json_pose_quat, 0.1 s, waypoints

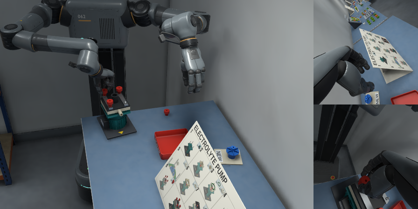R 404 51 184, -1 0 -100, -85 53 1, 18, tips 17 29 123, 25 63 125, 6 65 124, -14 43 56. L 654 399 367, -1 1 -100, -94 -34 0, 33, tips 16 -22 124, 26 -72 125, 6 -72 125, -13 -41 67. Base. Camera 1760 263 1066, -82 1 -58, 0 100 2
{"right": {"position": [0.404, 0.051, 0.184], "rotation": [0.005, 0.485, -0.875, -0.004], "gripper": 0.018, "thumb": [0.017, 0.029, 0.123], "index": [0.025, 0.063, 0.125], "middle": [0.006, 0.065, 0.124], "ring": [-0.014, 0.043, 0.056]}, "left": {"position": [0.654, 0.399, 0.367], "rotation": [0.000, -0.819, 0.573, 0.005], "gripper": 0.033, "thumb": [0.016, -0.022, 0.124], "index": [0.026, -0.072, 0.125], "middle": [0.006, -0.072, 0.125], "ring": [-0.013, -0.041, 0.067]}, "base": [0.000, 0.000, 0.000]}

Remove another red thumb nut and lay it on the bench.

{"right": {"position": [0.404, 0.053, 0.194], "rotation": [0.006, 0.479, -0.878, -0.002], "gripper": 0.004, "thumb": [0.018, 0.045, 0.119], "index": [0.024, 0.056, 0.122], "middle": [0.006, 0.057, 0.121], "ring": [-0.013, 0.043, 0.056]}, "left": {"position": [0.654, 0.400, 0.366], "rotation": [0.000, -0.817, 0.577, 0.004], "gripper": 0.034, "thumb": [0.017, -0.022, 0.124], "index": [0.025, -0.072, 0.125]}}
